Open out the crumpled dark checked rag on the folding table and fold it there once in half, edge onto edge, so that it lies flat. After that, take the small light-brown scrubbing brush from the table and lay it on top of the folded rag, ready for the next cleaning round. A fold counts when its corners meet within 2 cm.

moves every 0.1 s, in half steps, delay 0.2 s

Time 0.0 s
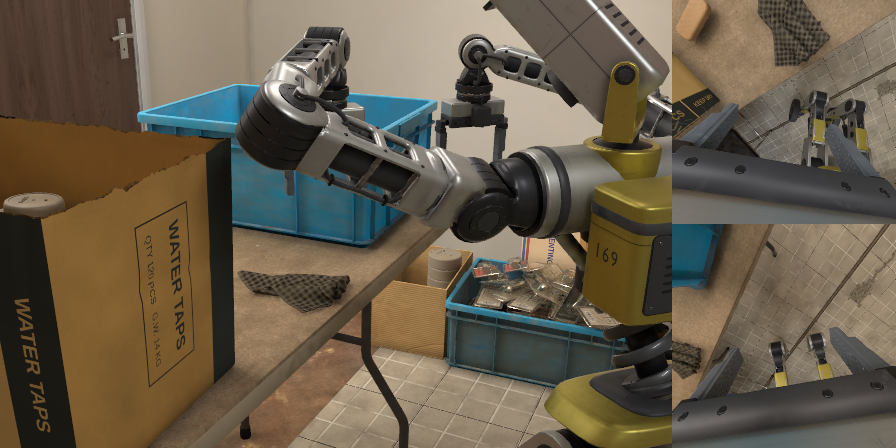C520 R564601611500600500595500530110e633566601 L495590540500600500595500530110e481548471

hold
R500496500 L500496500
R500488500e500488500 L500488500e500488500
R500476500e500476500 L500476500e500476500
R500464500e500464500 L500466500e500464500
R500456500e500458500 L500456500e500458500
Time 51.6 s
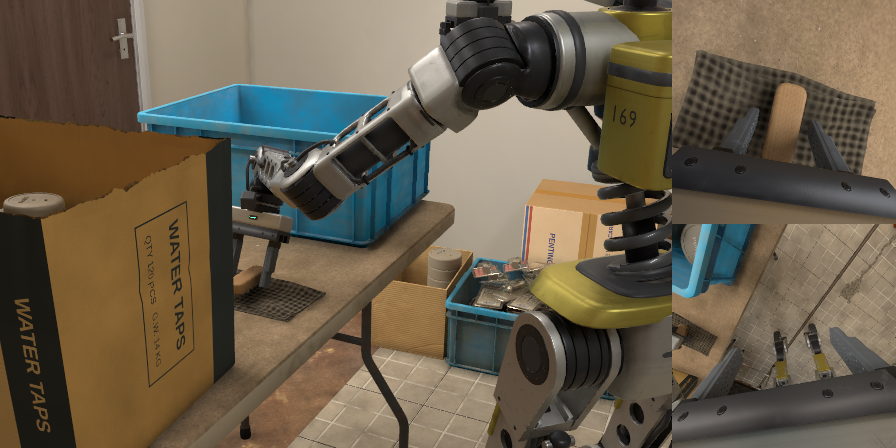C520 R564556611500600500595500530110e633521601 L458642568479591463412499548062e491581520

hold
L500482500
L500452500
L506432504504500498500
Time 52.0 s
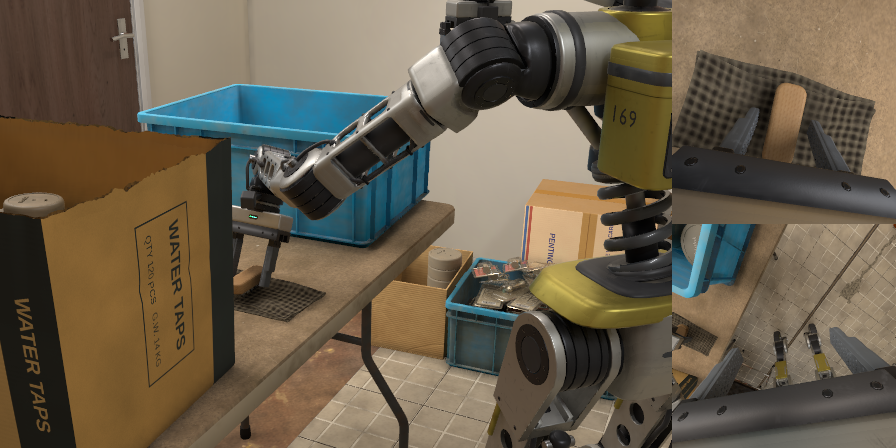C520 R564556611500600500595500530110e633521601 L459642568479591463412499548062e491581520

L516430510509500495500e479482486
L532434519515500490505
L544438529520500487500
L553440534526500485505
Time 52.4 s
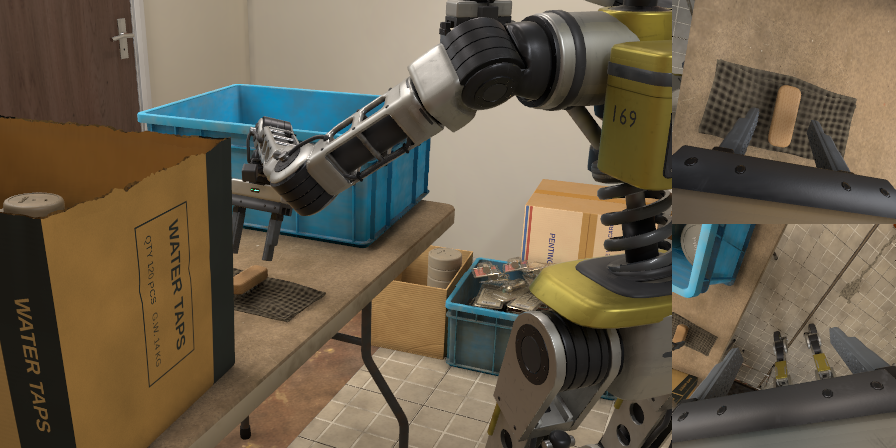C520 R564556611500600500595500530110e633521601 L461628569481593468412499548062e488579517

L556440534528500484500e491492491
L542454526520500487500e487486493
L520478512510500493500
hold
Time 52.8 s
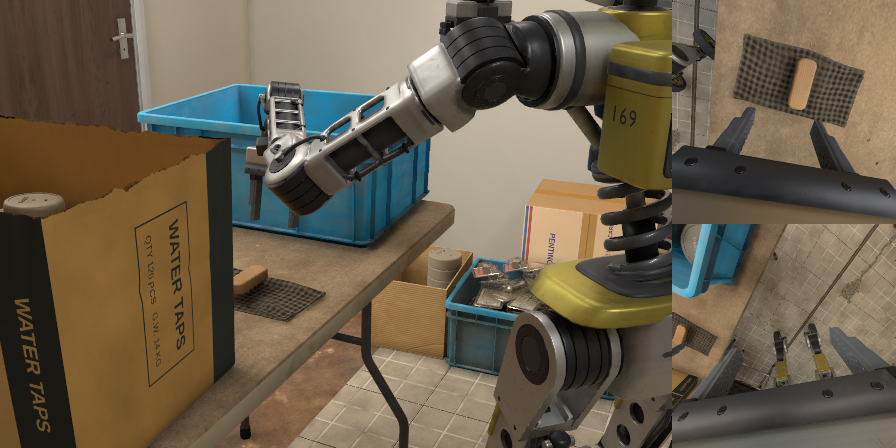C520 R564556611500600500595500530110e633521601 L472615576491599486412499548070e486577515

L500500500
hold
hold
hold
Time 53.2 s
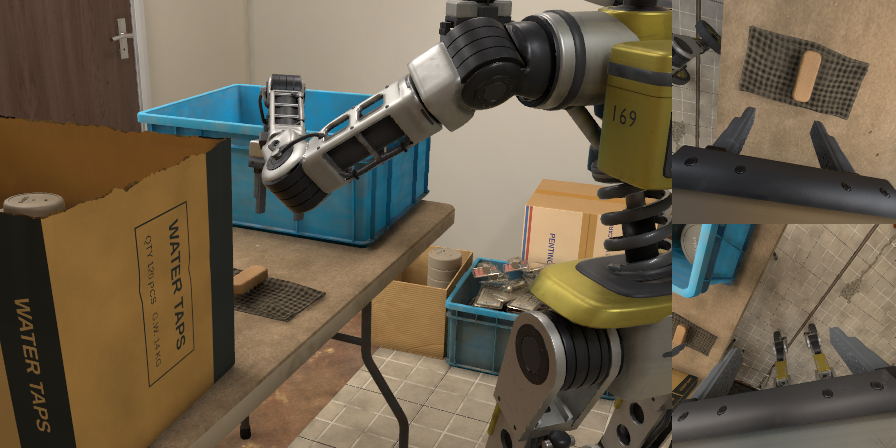C520 R564556611500600500595500530110e633521601 L473614577493599488412500548070e485576514

hold
hold
hold
hold
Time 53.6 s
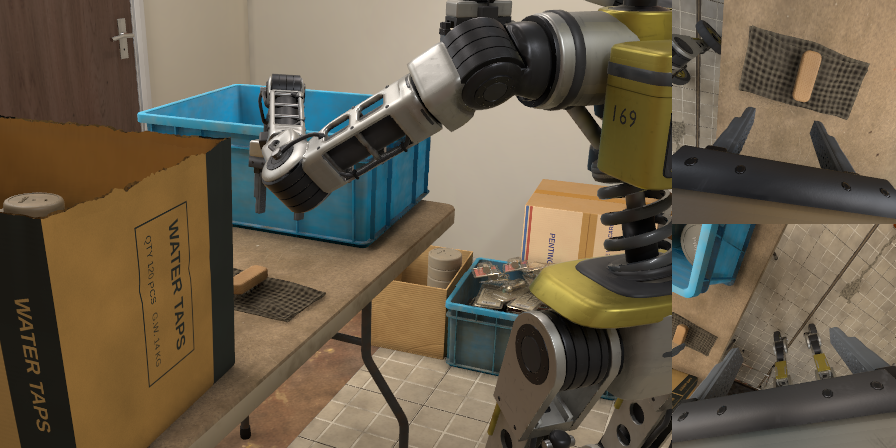C520 R564556611500600500595500530110e633521601 L473614577493599488412500548070e485576514

hold
